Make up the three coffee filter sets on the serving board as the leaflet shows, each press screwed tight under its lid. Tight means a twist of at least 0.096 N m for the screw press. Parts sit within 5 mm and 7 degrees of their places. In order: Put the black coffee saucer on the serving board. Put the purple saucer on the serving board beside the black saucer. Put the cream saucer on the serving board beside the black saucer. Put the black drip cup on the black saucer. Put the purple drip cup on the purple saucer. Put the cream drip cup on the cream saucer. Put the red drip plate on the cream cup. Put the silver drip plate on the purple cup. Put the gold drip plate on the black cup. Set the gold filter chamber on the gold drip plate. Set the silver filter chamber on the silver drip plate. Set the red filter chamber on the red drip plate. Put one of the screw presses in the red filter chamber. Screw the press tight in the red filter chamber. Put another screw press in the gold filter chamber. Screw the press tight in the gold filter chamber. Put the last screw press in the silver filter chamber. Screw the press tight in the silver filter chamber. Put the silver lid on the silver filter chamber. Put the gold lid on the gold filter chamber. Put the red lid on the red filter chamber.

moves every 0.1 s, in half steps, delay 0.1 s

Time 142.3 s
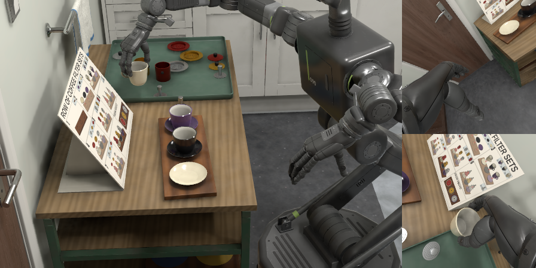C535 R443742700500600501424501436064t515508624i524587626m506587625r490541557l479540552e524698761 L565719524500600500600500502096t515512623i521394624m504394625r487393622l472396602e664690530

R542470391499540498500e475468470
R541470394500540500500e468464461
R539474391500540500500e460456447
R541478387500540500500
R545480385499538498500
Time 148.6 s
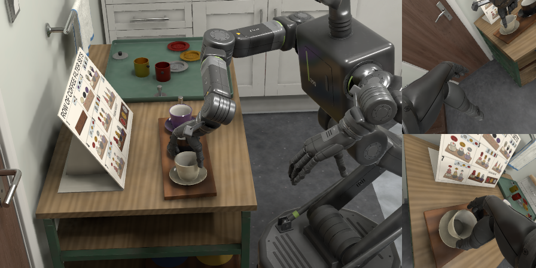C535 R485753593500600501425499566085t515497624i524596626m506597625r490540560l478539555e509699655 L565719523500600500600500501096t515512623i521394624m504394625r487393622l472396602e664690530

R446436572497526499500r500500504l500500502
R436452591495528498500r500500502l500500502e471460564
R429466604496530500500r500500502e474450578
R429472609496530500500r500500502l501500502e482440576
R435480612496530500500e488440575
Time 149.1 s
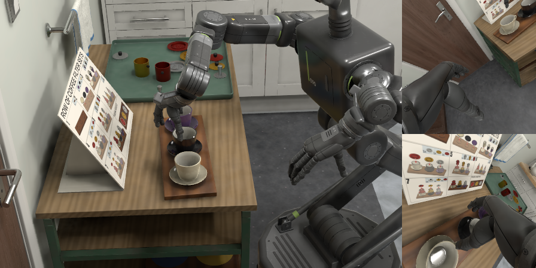C535 R470742614500600497442502582086t515496624i523597626m506597625r490540565l478539558e503689671 L565719523500600500600500501096t515512623i521394624m504394625r487393622l472396602e664690530

R440486616496530500500e490450578
R445490621496530500500l500500501e493458583
R450492622496530500500e493468581
R457496618496530500500e492484579
R462498611496530500500e496496577
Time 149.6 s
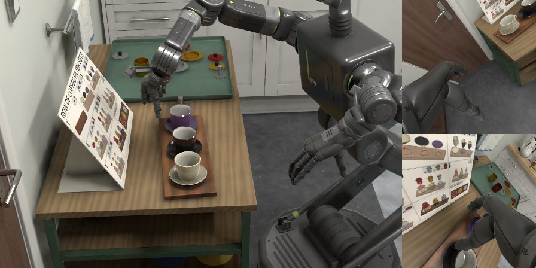C535 R456740644498600493466506594086t515496624i523597626m506597625r490540566l478539560e501679691 L565719523500600500600500502096t515512623i521394624m504394625r487393622l472396602e664689530

R472502599497526499500e498500567
R479502584498520501500e499500557
R489502551498512501500e498504535
R494498523
hold
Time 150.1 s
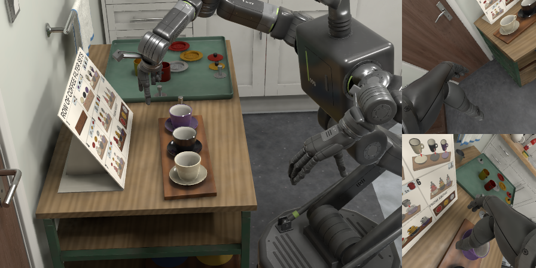C535 R452740658497600491478508597086t515496624i523597626m506597625r490540566l478539560e500680703 L565719523500600500600500501096t515512623i521394624m504394625r487393622l472396602e664690530

R501498502
hold
Ri500501500m500499500
Rt500498500i498503500m499486498
Rt500495499i495506499m498460483
Rt500493499i493507498m499453464
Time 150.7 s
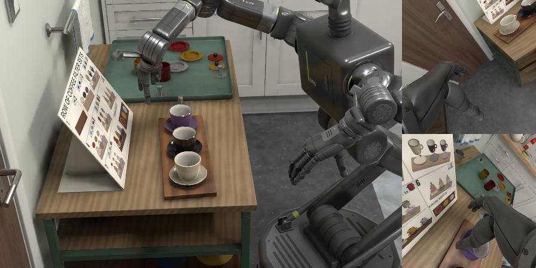C535 R452740658497600492478508597084t515495624i522599626m506589624r490540566l478539560e500680703 L565719523500600500600500501096t515512623i521394624m504394625r487393622l472396602e664690530

Rt500493499i494505498m501463453
hold
hold
Rm501499495
hold
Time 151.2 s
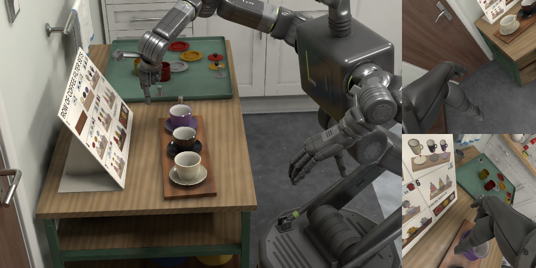C535 R452740658497600492478508597072t515488623i516605623m506543575r490540566l478539560e500680703 L565719523500600500600500501096t515512623i521394624m504394625r487393622l472396602e664690530

Rm500500499
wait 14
R493500529500506500500t500505501i500488502
R486500558498514501500t500511501i500482498
R480502590496522502500t500511501i500483495
R484504609496526502500t500511500i500487488
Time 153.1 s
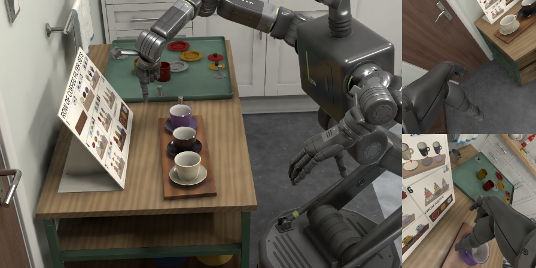C535 R450741666496600491485508599054t515497624i516588622m506543574r490540566l478539560e500681709 L565719523500600500600500502096t515512623i521394624m504394625r487393622l472396602e664690530

R483506625496530502500t500510495i501488485e515506583
R481506630496530502500t500512488i501489489e519506583
R484508631495530503500t501512483i501490494e521510582
R490510630496528502500t501510487i501493499e524512578
R498510628497528504500t501511493
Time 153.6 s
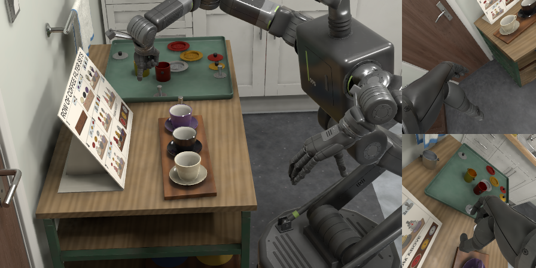C535 R445743699491599489511512599026t517516608i517570608m506543574r490540566l478539560e504683728 L565719523500600500600500502096t515512623i521394624m504394625r487393622l472396602e664690530

R504508625497530504500t500506499i500498499
R511508621497530504500t500509497i501490496m500500498r500500498l501500498
R515510621497530504500t500502499i500499500m501500500r500500501l501500500
R519512624497528504500t500502499m500500501r500500501e541516569
R521512627499530503500i499502501m500500501r500500501l500500501
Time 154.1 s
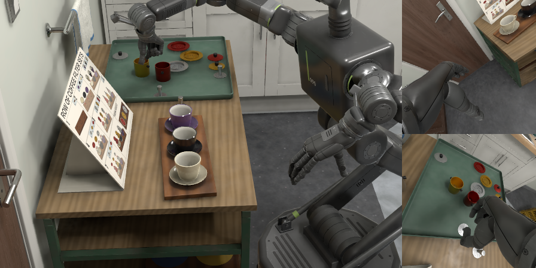C535 R447746726486598489532515593017t517524606i517567607m507543574r490540566l479539559e513688746 L565719524500600500600500501096t515512623i521394624m504394625r487393622l472396602e664690530

R523512626499530503500t500501501i499502501
R524512621497530504500
R525516618497530504500
R527516617498530505500i500501500
R533516616500528504500
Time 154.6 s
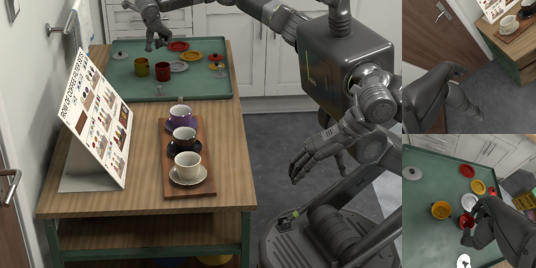C535 R453749755481598491554518582017t517525607i517569608m506543574r490540566l479539560e523694759 L565719524500600500600500501096t515512623i521394624m504394625r487393622l472396602e664690530

R537516619500528504500
R537518616500530504500t500500499
R535520615500530504500
R538520613500530504500
R541520614500530504500
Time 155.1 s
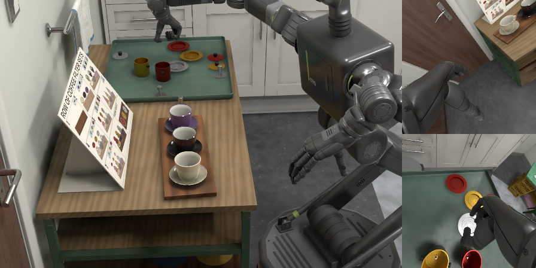C535 R461754783476597495571521567017t517525606i517569608m506543574r490540566l479539560e533701768 L565719524500600500600500501096t515512623i521394624m504394625r487393622l472396602e664690530

R544522612500530504500
R548524610500528504500
R549526608502528504500
R547528604502528504500
R544534590502526504500
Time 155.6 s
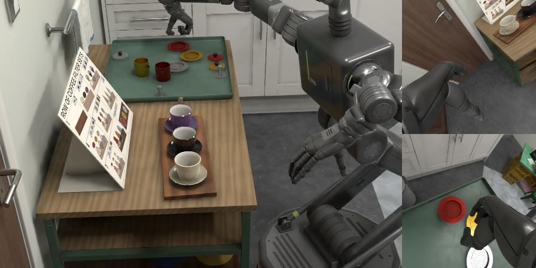C535 R473761813472596502585524546017t517525606i517569608m506543574r490540566l479539560e538705771 L565719524500600500600500501096t515512623i521394624m504394625r487393622l472396602e664690530

R544542574502524504500
R535546552502520504500
R520542533502516504500
R508528514
hold
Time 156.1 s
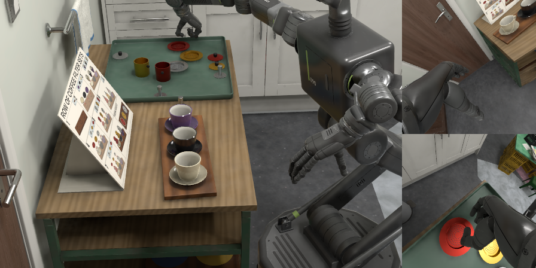C535 R479771823470595506590526535017t517525606i517569608m506543574r490540566l479539560e537707771 L565719524500600500600500501096t515512623i521394624m504394625r487393622l472396602e664690530

hold
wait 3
R498498496
R499498494
R499498494
hold
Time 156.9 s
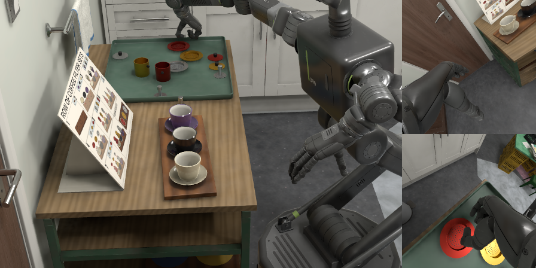C535 R479771822470595507590526535017t517525606i517569608m506543574r490540566l479539560e538707771 L565719524500600500600500501096t515512623i521394624m504394625r487393622l472396602e664690530

hold
R499514498
R499528498500502500500
R499532498
R497526499
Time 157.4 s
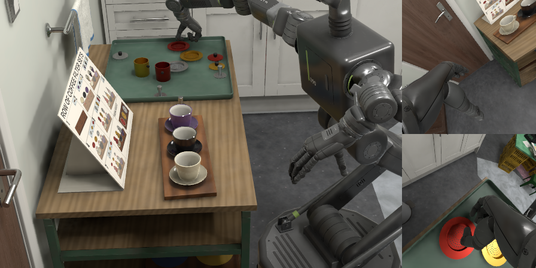C535 R479776822470595507590526534017t517525606i517569608m506543574r490540566l479539560e536708770 L565719524500600500600500501096t515512623i521394624m504394625r487393622l472396602e664690530

R497518499
R499512498
hold
hold
R499500498t501502500i500498500
Rt501505500i501495500
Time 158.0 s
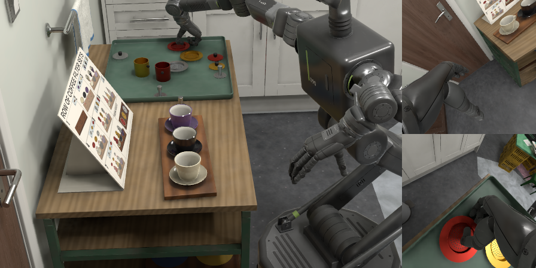C535 R479778822470595507590526534016t517525606i517569607m506543574r490540566l479539560e535708770 L565719524500600500600500501096t515512623i521394624m504394625r487393622l472396602e664690530

hold
Ri500495500
Rt500502500i500495500
hold
Rt500502500i501495500
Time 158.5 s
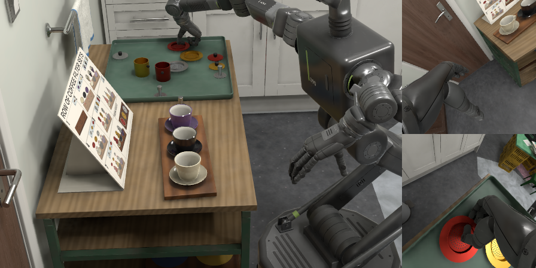C535 R479778822470595507590526534007t518530606i518561608m506543574r490540566l479539560e535708770 L565719524500600500600500501096t515512623i521394624m504394625r487393622l472396602e664690530

Rt500503500i501495500
Rt500503500
Rt499500500i499500500
Rt500501499i500498499m500500499r500500499l500500499
Rt500503498i500497498m500500497r500500497l500500497
hold
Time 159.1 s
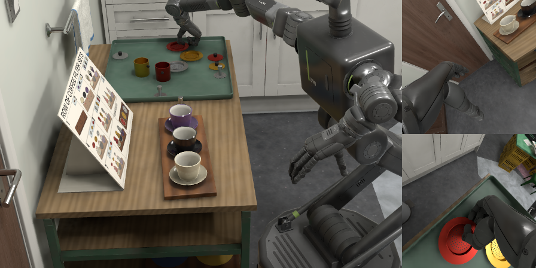C535 R479778822470595507590526534004t517532606i518558608m506543573r490540566l479539559e535708770 L565719524500600500600500501096t515512623i521394624m504394625r487393622l472396602e664690530

Rt501504498i501496498m500500497r500500497
Rm500500497r500500497l501501498
Rm500500497l501501498
Rm500500497r500500497l501501498
Rm500500497r500500497l500500498
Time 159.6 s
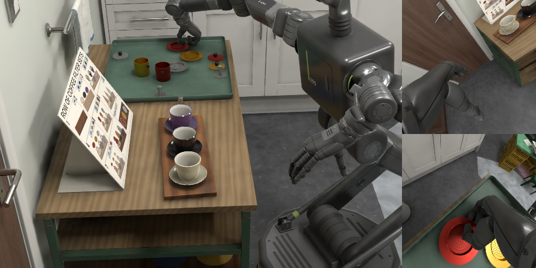C535 R479778822470595507590526534003t518533606i519559608m506543569r490540561l479540555e535708770 L565719524500600500600500501096t515512623i521394624m504394625r487393622l472396602e664690530

R498486496500498500500
R498466492500494500500m500501498r500501498l500501498
R487448471500484500500
R472442444500472500500
R456444417501462502500m500500499r500501499
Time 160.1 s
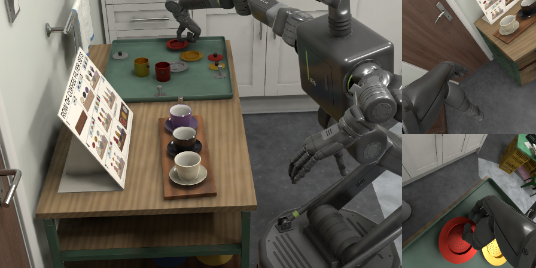C535 R477772819470595504588526540004t518533606i519558607m506544565r490541558l479541553e539707772 L565719524500600500600500501096t515512623i521394624m504394625r487393622l472396602e664690530

R448452403501458502500
R448458399500458500500
R450460398498456501500
R453462396498456501500t499502498i500497499
R455466395498456501500t499501499m500500502r500500501l500499501
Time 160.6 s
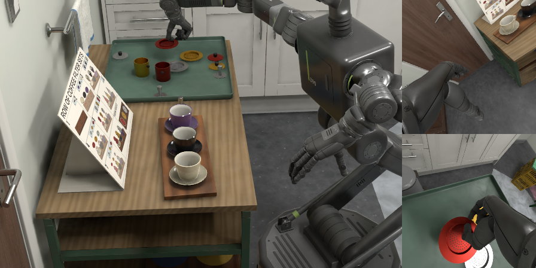C535 R465761796469595494569527568004t518533607i519558607m506544565r490542558l479541552e540707773 L565719524500600500600500501096t515512623i521394624m504394625r487393622l472396602e664690530

R457468391498456501500r500500502l500499502
R461470389498456501500m500500503
R464474387498456501500
R462480387498456501500
R462482387498456501500
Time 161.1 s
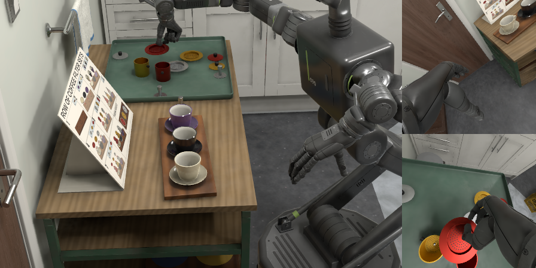C535 R456755769473595483540528587004t518533607i518558608m506544567r490541559l478540554e535704770 L565719524500600500600500501096t515512623i521394624m504394625r487393622l472396602e664690530

R464482386497456499500
R468480386499456498500
R471476379498456501500e460476472
R475478377498456501500e461474466
R474480380498456501500e460474463
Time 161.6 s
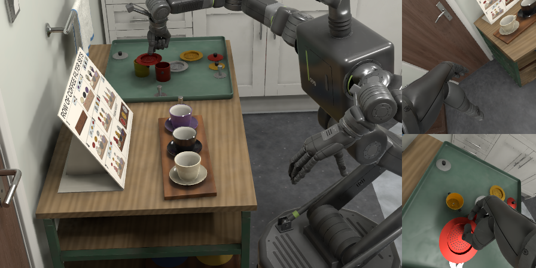C535 R448750738482594472502528596004t518533607i518558608m506544568r490541560l478540554e526699763 L565719524500600500600500501096t515512623i521394624m504394625r487393622l472396602e664690530

R476482383497456499500
R479480384498456501500
R484482381498456501500
R487486378498454501500
R489490374499456498500e460478447
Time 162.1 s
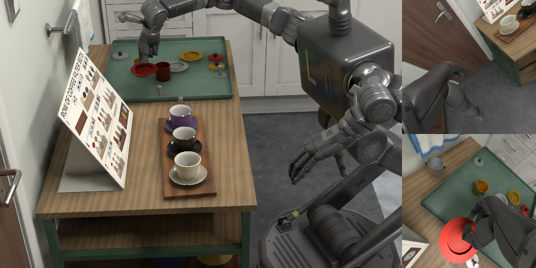C535 R443746709493594467468529590004t517533607i518558608m506544568r490541560l478540554e516695752 L565719524500600500600500501096t515512623i521394624m504394625r487393622l472396602e664690530

R491490373497456499500
R495488373497456499500
R497488377497456499500
R503486378498456501500e466486437
R508486380498456501500e470482436
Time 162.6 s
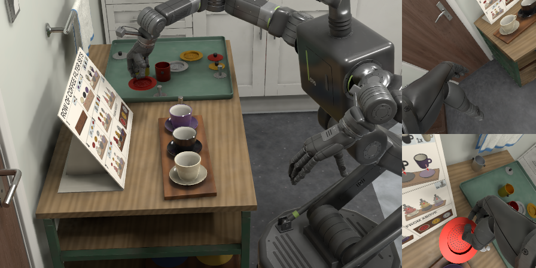C535 R442744682506594466441531574004t517533607i518558608m506544568r490541560l478540554e506691737 L565719523500600500600500501096t515512623i521394624m504394625r487393622l472396602e664690530

R514484379498456501500
R517488380499456498500
R521492379499456498500
R531494384497456499500
R537494387498456501500e485494438
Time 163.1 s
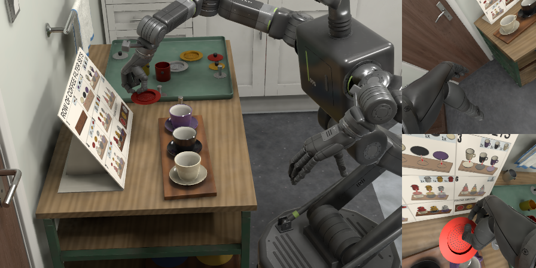C535 R446742653518594470418531548004t517533607i518558607m506544568r490541560l478540554e500689721 L565719523500600500600500502096t515512623i521394624m504394625r487393622l472396602e664690530

R542496389498456501500e486490432
R544496388499456498500
R547496389499456498500
R549498388497456499500
R551502388497456499500e496506425
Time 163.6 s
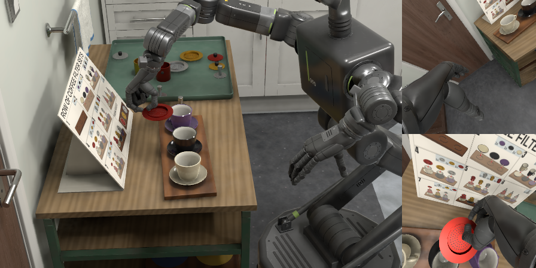C535 R458741623529593479406532511004t517533607i518558607m506544568r490541560l478540554e497689704 L565719523500600500600500501096t515512623i521394624m504394625r487393622l472396602e664690530

R554508394499456498500e500506423
R559508394499456498500e503506417
R562514403499458498500
R562524417498462501500
R551534443498468501500
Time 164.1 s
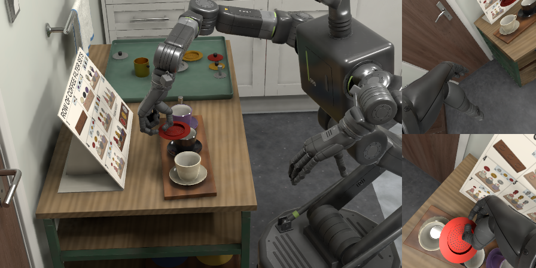C535 R472745598536593491408533478004t517533607i518558607m506544568r490541560l478540554e498692686 L565719523500600500600500502096t515512623i521394624m504394625r487393622l472396602e664690530

R539540463498474501500
R521532480499482498500
R511518492
hold
R501496502498500501500
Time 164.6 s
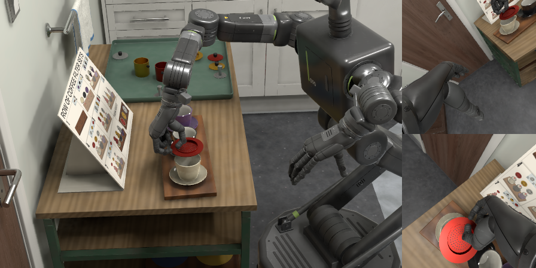C535 R477751593537593496412534466004t517533607i518558607m506544568r490541560l478540554e498696682 L565719523500600500600500501096t515512623i521394624m504394625r487393622l472396602e664690530

hold
R501500502
R502514492
R501528481498500501500
R502532478496500502500
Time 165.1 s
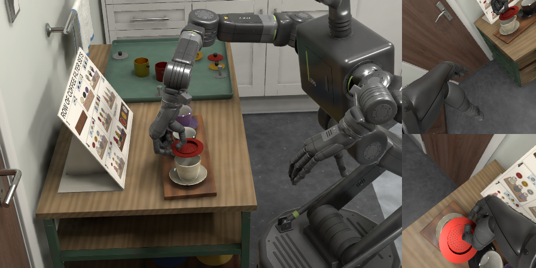C535 R477754591537593495412533466004t517533607i518558607m506544568r490541560l478540554e498698680 L565719523500600500600500502096t515512623i521394624m504394625r487393622l472396602e664690530

R501526486t500502498i500498500r500500501
R503516496e501504493
R501510502
R502504504
hold
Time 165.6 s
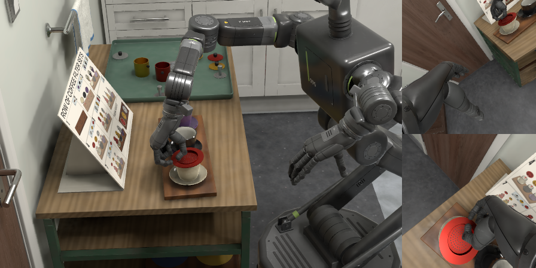C535 R477758589536593494412532465004t517533606i518559608m506544568r490541560l478540554e498699679 L565719523500600500600500501096t515512623i521394624m504394625r487393622l472396602e664690530

hold
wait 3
R501498506
hold
hold
R502498504
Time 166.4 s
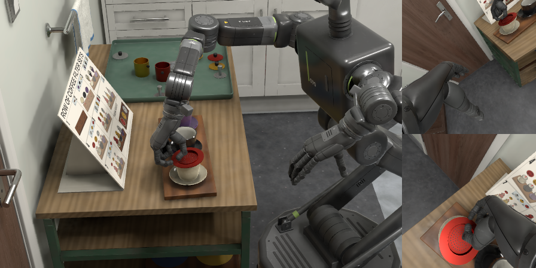C535 R477759589536593494412532465004t517533606i518559608m506544568r490541560l478540554e498699679 L565719523500600500600500502096t515512623i521394624m504394625r487393622l472396602e664690530

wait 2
R503492501
R503488501
R503492501
R501500502
R499506503
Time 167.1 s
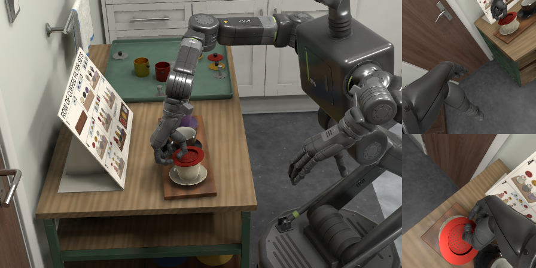C535 R478758589536593494412532465004t517533606i518559608m506544568r490541560l478540554e498699679 L565719523500600500600500501096t515512623i521394624m504394625r487393622l472396602e664690530

R498506501
R501506502
R502504504
R502504504
hold
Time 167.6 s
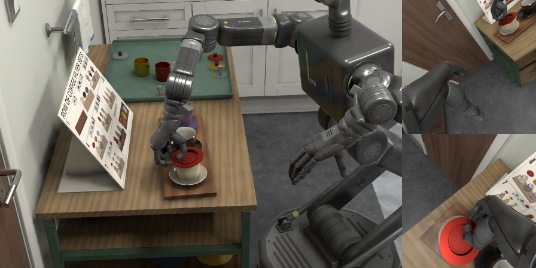C535 R477759589536593494412532465003t518533606i518559608m506544568r490541560l478540554e498700679 L565719523500600500600500501096t515512623i521394624m504394625r487393622l472396602e664690530

Ri501496498
Rt500502499m500500499r500500499
Ri501495498l500500499
R501498502m500500498r499501498
Rm500500498l500501498
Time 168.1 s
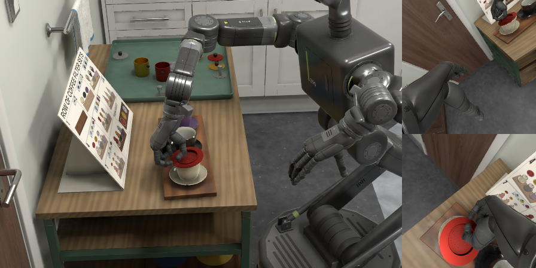C535 R477759589536593494412532465004t518533606i518559608m507544567r490542559l478540554e498700679 L565719523500600500600500501096t515512623i521394624m504394625r487393622l472396602e664690530

R501498502r500501498
Rt500503498
hold
hold
R501498502
hold
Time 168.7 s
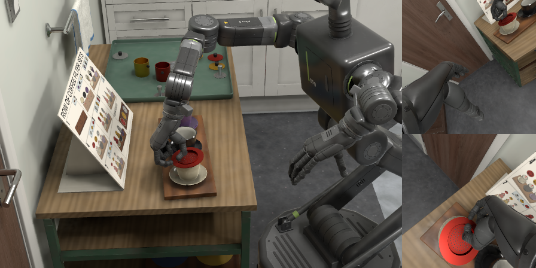C535 R477759589536593494412532465004t518533607i518558608m507544565r490542558l478541552e498700679 L565719523500600500600500501096t515512623i521394624m504394625r487393622l472396602e664690530

Rt500502499i501497499
R500502504500502500500t500501500i500499500
R501504506t500499500i500501500
Rt500498500i500502500
R501504506t500497500i500503500
Rt500497500i500503500
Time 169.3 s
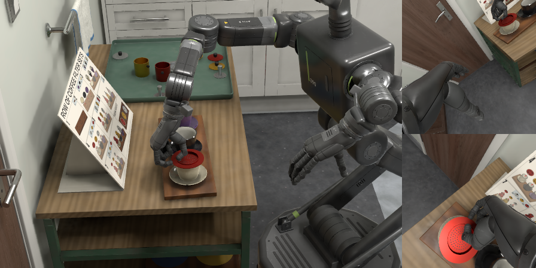C535 R477760590536593494412532466007t518531606i519561608m507544565r490542558l478541552e498700679 L565719523500600500600500502096t515512623i521394624m504394625r487393622l472396602e664690530

R502494504t499493500i499507500m500500502r500499502l500499501
R506470503t499491501i499508499m500499505r500498503
R510444510498498501500t499495500m500500506r500498504l501497503
R506424536498496501500t500499500i499503500m500500506r500498504l501499506
R499422566m500500504
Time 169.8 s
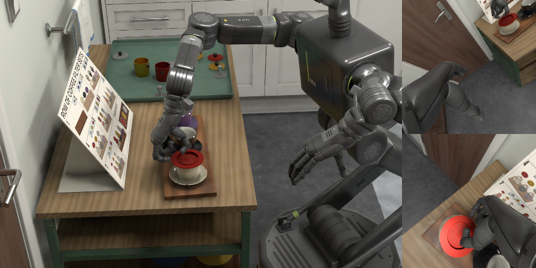C535 R478752592536593494412532465018t517523607i517569607m507544571r490540562l479539555e497696683 L565719523500600500600500501096t515512623i521394624m504394625r487393622l472396602e664690530

R495428596500498500500t500502500m500500503r500500502e495460587
R492438611501498502500r500500502l500500502e499466603
R489442619501496502500e504472609
R487448620r500500502e510484611
R486454621500496500500e515490608
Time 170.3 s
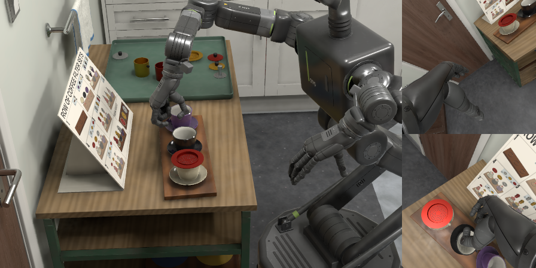C535 R476737617535594494412530463017t517525607i517569608m506544574r490540565l479539560e498689707 L565719523500600500600500501096t515512623i521394624m504394625r487393622l472396602e664690530

R484462627e521494607
R485470628502496499500
R489474627
R491480627500496500500
R492482625
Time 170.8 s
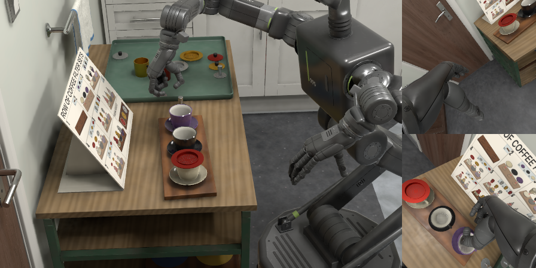C535 R473730647534594495413530461016t517525607i517569608m506544574r490540566l479539560e504690733 L565719523500600500600500501096t515512623i521394624m504394625r487393622l472396602e664690530

R493482626e548510594
R496482627501498502500
R494482628501496502500
R491484627
R489488627
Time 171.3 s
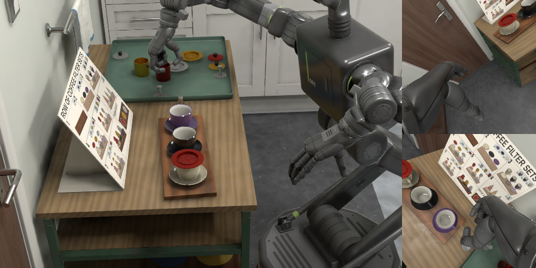C535 R471726677533594496413529459016t517525607i517569608m506544574r490540566l479539560e517694754 L565719523500600500600500501096t515512623i521394624m504394625r487393622l472396602e664691530

R487490627500498500500
R489496627500496500500
R490500626e553520544
R493506626503496501500e554518541
R493510626
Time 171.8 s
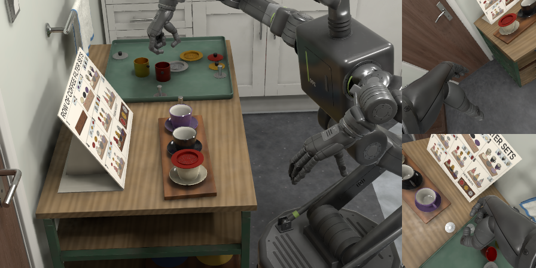C535 R468726710533594497414528457016t517525607i517569608m506544574r490540566l479539560e530700766 L565719524500600500600500502096t515512623i521394624m504394625r487393622l472396602e664690530

R490520626501498502500
R486524626501498502500
R487530623
R487532620501496502500
R490540617
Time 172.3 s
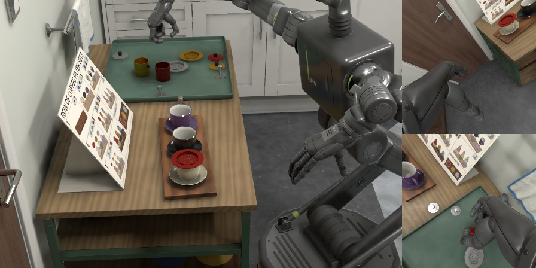C535 R466732737532595497415528456016t517525607i517569608m506544574r490540566l479539560e540705772 L565719524500600500600500501096t515512623i521394624m504394625r487393622l472396602e664690530

R490550612
R491564602500498500500
R491576593501496502500
R492588582
R494598569501498502500
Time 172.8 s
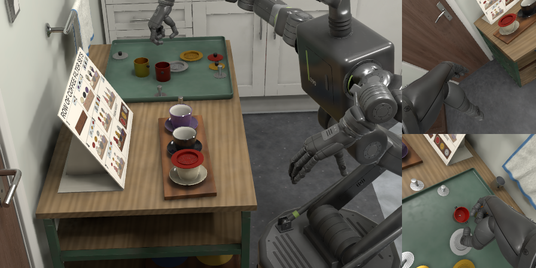C535 R463750763532595498416527453016t517525607i517569608m506544574r490540566l479539560e543707774 L565719524500600500600500501096t515512623i521394624m504394625r487393622l472396602e664690530

R495600550501498502500
R496596534501498502500
R496580518501498502500
R499564510
R499536503
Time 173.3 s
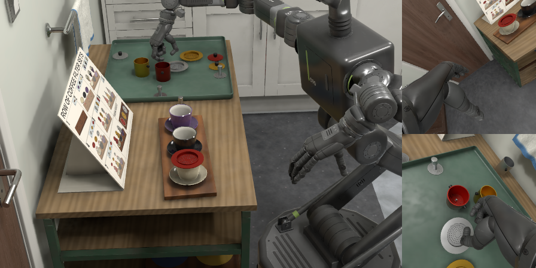C535 R462770770531595498416526452016t517525607i517569608m506544574r490540566l479539560e542708773 L565719524500600500600500501096t515512623i521394624m504394625r487393622l472396602e664690530

hold
hold
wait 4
R500498496
R499498494
hold
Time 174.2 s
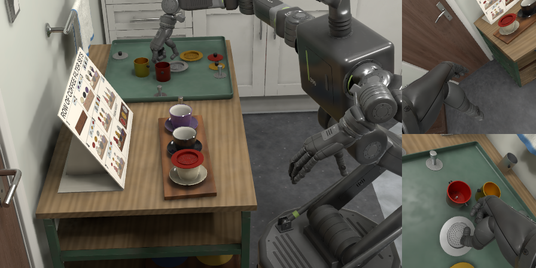C535 R462771770531595498416526452016t517525607i517569608m506544574r490540566l479539560e542709773 L565719524500600500600500501096t515512623i521394624m504394625r487393622l472396602e664690530

hold
hold
R501516497
R501532497
R500538500
R498528501
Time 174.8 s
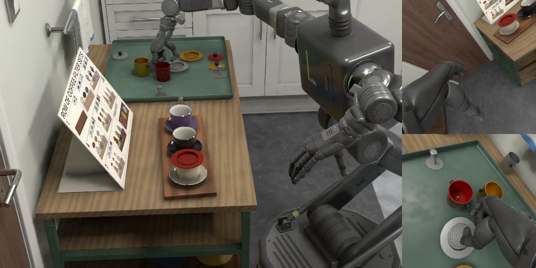C535 R462776769531595498416526452016t517525607i517569608m506544574r490540566l479539560e541709773 L565719524500600500600500501096t515512623i521394624m504394625r487393622l472396602e664690530

R498518501
R499512498
hold
hold
Ri500501500
